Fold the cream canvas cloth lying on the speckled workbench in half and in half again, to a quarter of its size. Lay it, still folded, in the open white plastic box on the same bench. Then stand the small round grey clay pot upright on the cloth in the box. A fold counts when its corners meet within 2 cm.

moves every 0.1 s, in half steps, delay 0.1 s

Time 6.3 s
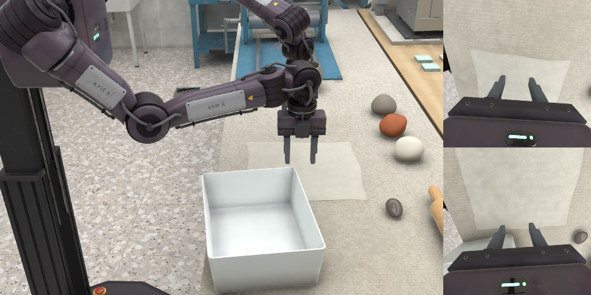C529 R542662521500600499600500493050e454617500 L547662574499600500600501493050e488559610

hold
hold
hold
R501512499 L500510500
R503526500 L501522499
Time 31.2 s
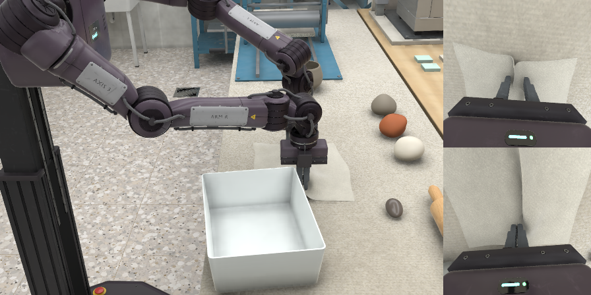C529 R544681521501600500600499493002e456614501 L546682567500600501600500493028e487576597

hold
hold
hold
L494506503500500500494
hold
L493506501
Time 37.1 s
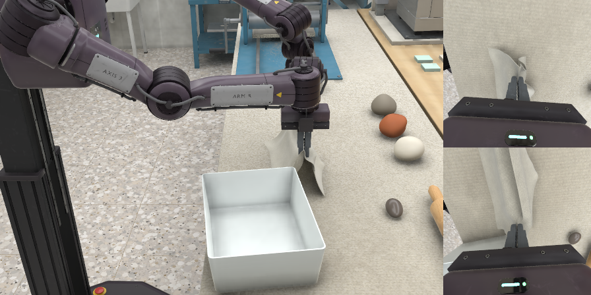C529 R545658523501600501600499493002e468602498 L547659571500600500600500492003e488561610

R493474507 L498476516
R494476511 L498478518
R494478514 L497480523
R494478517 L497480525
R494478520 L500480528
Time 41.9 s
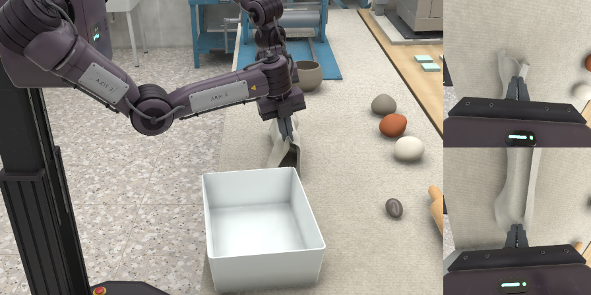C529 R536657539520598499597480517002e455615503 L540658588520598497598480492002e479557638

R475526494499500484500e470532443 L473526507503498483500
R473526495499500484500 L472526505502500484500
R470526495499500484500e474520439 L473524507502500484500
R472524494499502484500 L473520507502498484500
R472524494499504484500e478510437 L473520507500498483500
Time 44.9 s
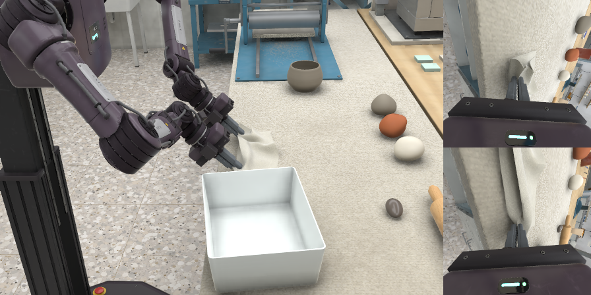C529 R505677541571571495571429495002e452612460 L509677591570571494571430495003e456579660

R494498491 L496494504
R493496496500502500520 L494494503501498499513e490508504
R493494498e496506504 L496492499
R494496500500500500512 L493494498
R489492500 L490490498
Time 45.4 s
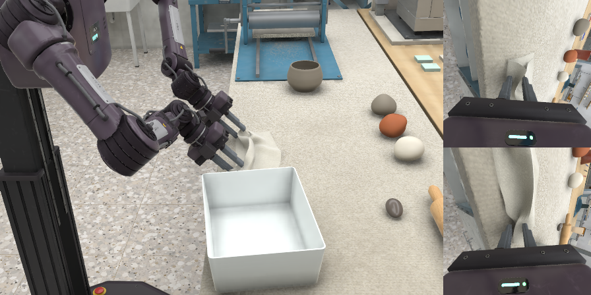C529 R504676540570571495571430494023e451613460 L508676592570571495571430495022e453581662

R483486500500500503500e494504500 L484486501500500503500
R475484500500500506500 L476484501500500506500
R470484498501500507500e482514498 L472484500501500507503
R473482498500500508500 L475482497501500510500
R479480498500500511503 L480478497500500511504
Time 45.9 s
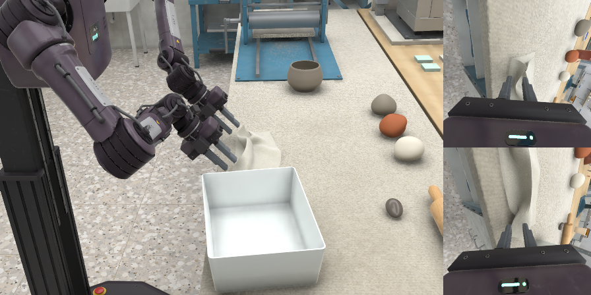C529 R499672541567574495574433494023e449614459 L503672592567574496574433495022e450578664

R492478500501500513500 L487478496500502511500
R497478500501500513504 L494478497500502514500
R499476499501500516500 L499476499501500518500
R501476499501500518505 L500476500503500520503
R506476497501500521500 L504476501502500523500
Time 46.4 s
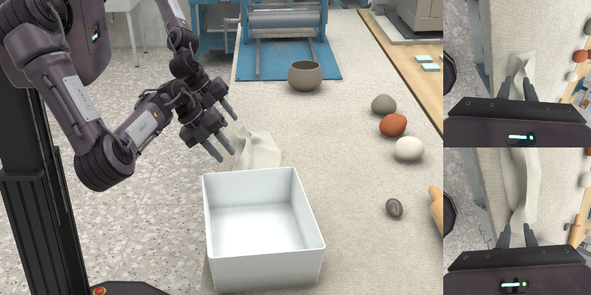C529 R498666541556583496583444494028e439621459 L502666591556583495582444494029e447574667

R509474497501500524500 L508474500504500527500
R513470496501500527500 L514474500504498530500
R517470495501502527500 L516474499502498528500
R510480496503502517505 L510482499503500517500
L501492499501500507504
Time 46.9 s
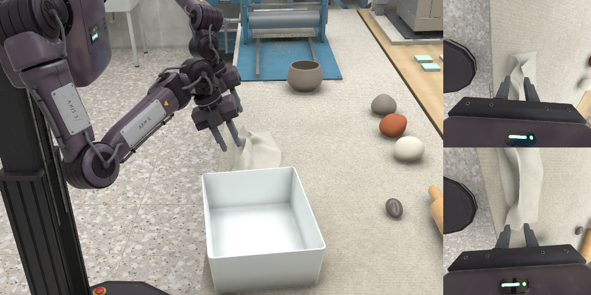C529 R502659540535594497593465493033e428631474 L505659592535593497593464493029e456572662

R497498497499500499497
R497498497499500499500
hold
L500500497501500499497
hold
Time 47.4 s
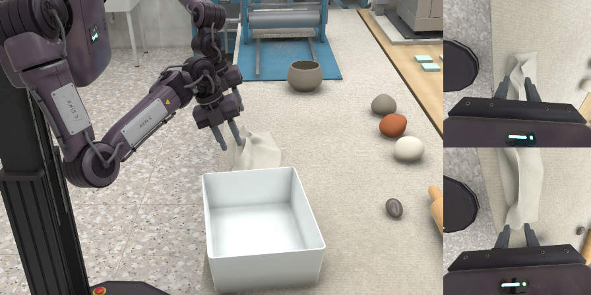C529 R501659540534594497594466493030e428631476 L505659592534594498594466493033e457572661

L497500497500500500500
L496498499
hold
hold
hold
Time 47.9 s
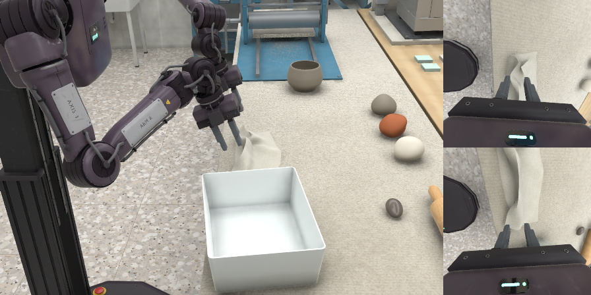C529 R501659540534594497594466493030e428631476 L505659592534594498594466493030e457572661

hold
R500498497 L501500496
hold
hold
hold
R492500497500498494503 L497496500500504497500
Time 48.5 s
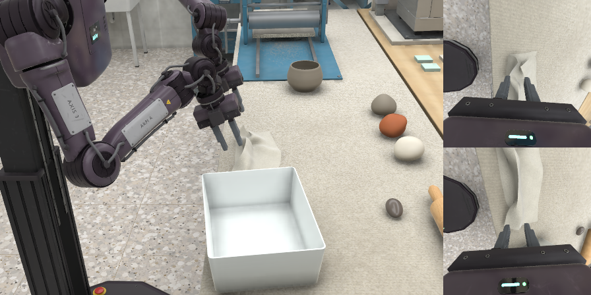C529 R502659540534594497594466493030e428631476 L505659592534594498594466493030e458572661

R487500496500496489500 L497496500499508496503
R485500496500496483500 L494498497499512496500
R480502497499494479497 L494498497499516493497
R479506495499494476500 L496500499499518493500
R480510494500494475500 L496502501499516493492
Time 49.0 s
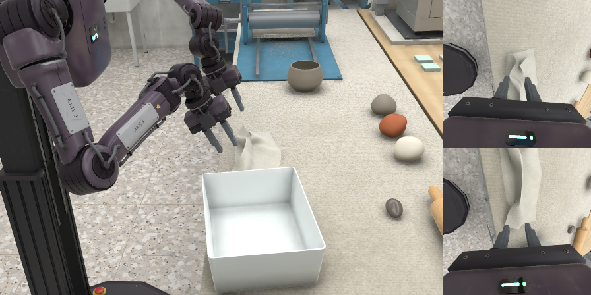C529 R498660540547588498588453497033e429628466 L505659592538592493591462484033e454572664

R482514495500492475500 L496502501499514493500
R485516496502492476500 L497502500499514493500
R486518494502494476500 L499504501499512493500
R487518493502494476500 L500506503500508494500
R493512493500496486500e547464511 L500504503500504497500
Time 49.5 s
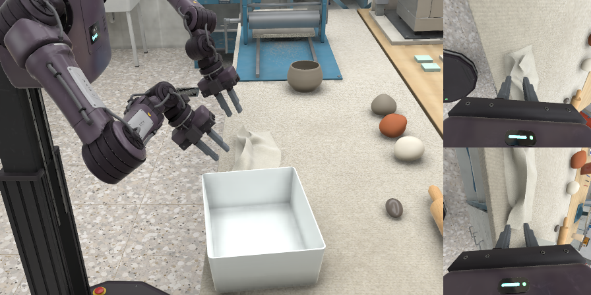C529 R495664538567574502574433502027e446612452 L505660593542590487586456473025e447571667

Re497514514
R492502497500500500500e479532512
Re476532512
Re473534512
Re469536514
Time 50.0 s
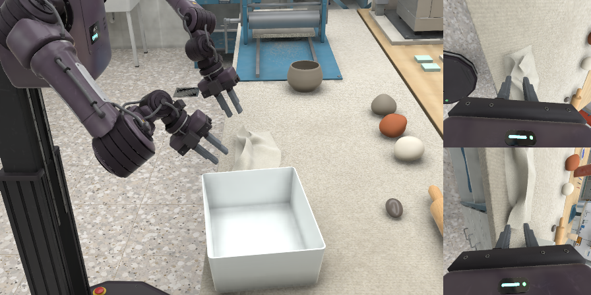C529 R494665538570571503571430502027e450610455 L505661593542590486585455472025e446571668

Re463538514
R497498500e456538515
Re450540515
Re443540516
Re437540519
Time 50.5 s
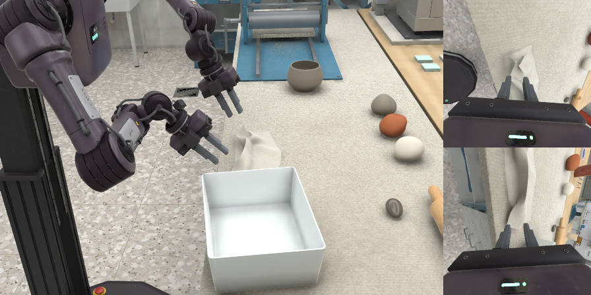C529 R494665538570571503571430502027e440620459 L505661593542590487585456472025e446571668

Re433536520
Re430534523
Re429532527
Re427528531
Re424522537
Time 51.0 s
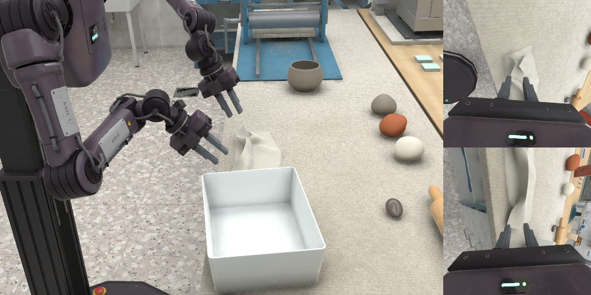C529 R494665538570571503571430502027e421630465 L505661593542590486585456472025e446571668

Re424518543
Re426514547
Re427510551
R497500497500500497503e433502546
R497508494500498486500 L497502500499502499500
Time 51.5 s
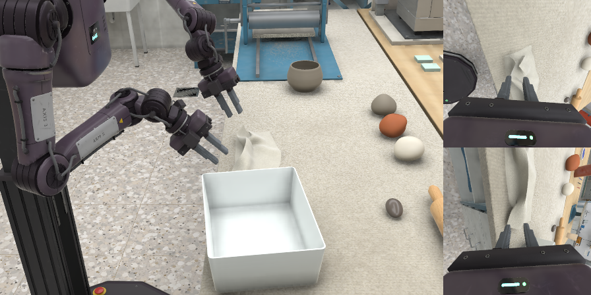C529 R494665538570571503571430502027e400635477 L505661593542590486585456472025e446571668

R496518493500496477500 L497508503499504499500
R497526491502494473500 L497512503
R500530494503494475503 L499516501
R499532496503494477496 L501518501
R499528496503496480500 L501518501
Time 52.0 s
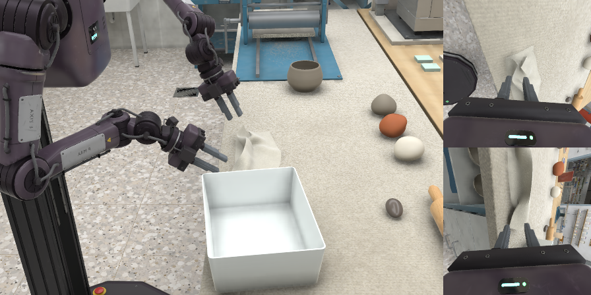C529 R494672536583555506555417504030e392633472 L505664594543589485584455471025e445572668

R499522496503496486500 L500514503
R499514496500498492506 L499508501
R499506496
L499498499
hold
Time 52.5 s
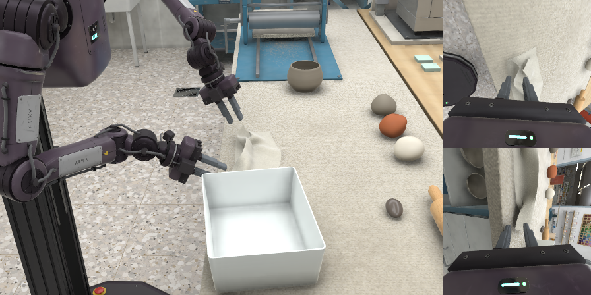C529 R494676536588547508547412505026e392632469 L505667595543589485584455471025e445573668

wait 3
R507500502 L506510497501500499503
R518500505 L511520495
R523500503 L511522495
R518500499501500499503 L510520499
R513500499 L507518496500500500496
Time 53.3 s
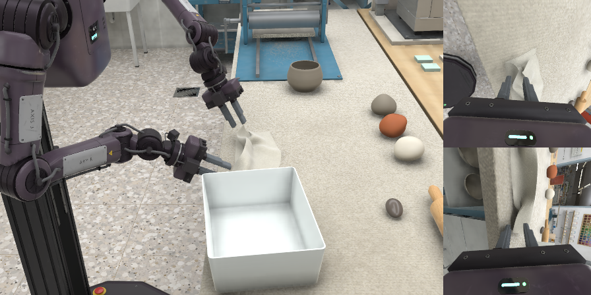C529 R498676537588547508547412505026e394633470 L508671594543589486584455471028e448574667

R511500500 L506514494
R511500500 L504514496
R514502500500500500494 L504512496500500500505
R513504499 L506510497
R507506499500498500490 L504506499
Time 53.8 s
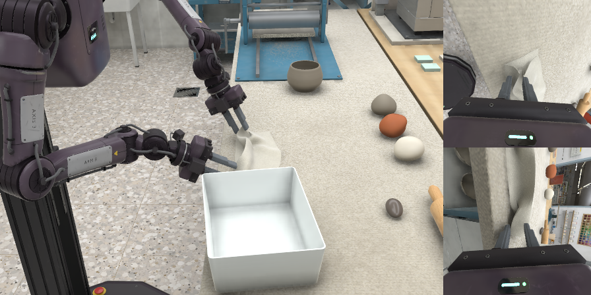C529 R501676537588547508547412504029e396633471 L510675593543589485584455471023e450577665

hold
R496500499500500500495 L496498499500500500497
hold
R494500500500500500494 L496498499500500500492
R496502499
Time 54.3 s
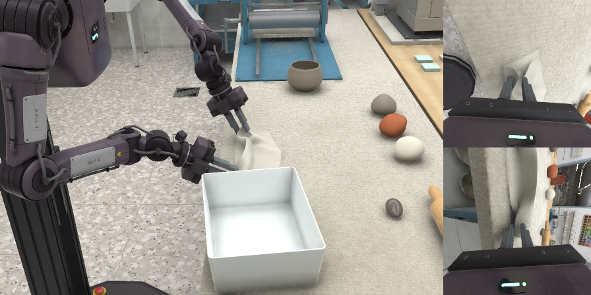C529 R502678537588547509547412505014e396633471 L510676593543589485584455471020e450577665

R496502499500500500494 L499498499500500500494
R494504497 L499498499500500500494
R494504497
hold
hold
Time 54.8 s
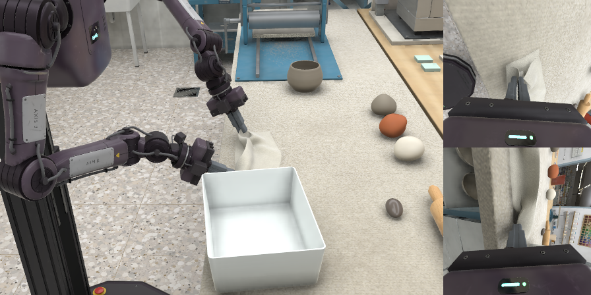C529 R501679537588547509547412505000e396633471 L510676593542589485584455471003e450577665

hold
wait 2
Re514500492
Re539498477
R499500499e554496470
Re558494471 Le506494497
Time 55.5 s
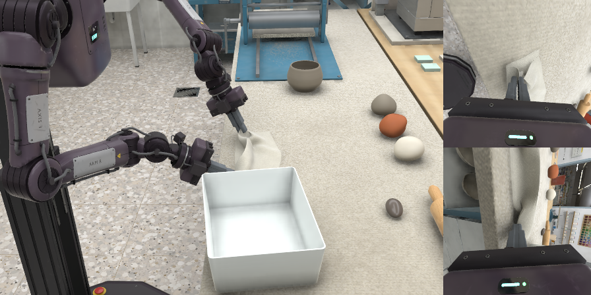C529 R501679537588547509547412505000e399633469 L510676593543589485584455471003e450577665

Re558490474
Re558488477
Re560488481
R496496499496502501500e551492495
R489488497483510508500
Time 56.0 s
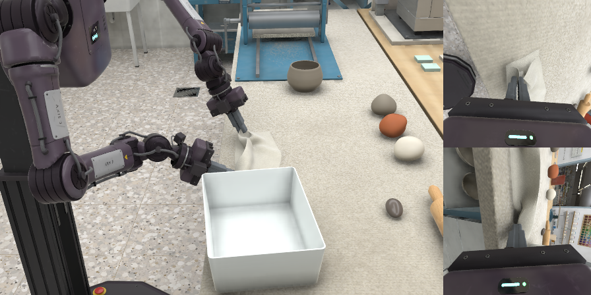C529 R501679537588547508547412505000e415630462 L510676593542589485584455471003e451576664

R483482500479514515500
R483480503483510520500
R487482501490506521500e512504527
R494484497495504524500
R499484496500502525500
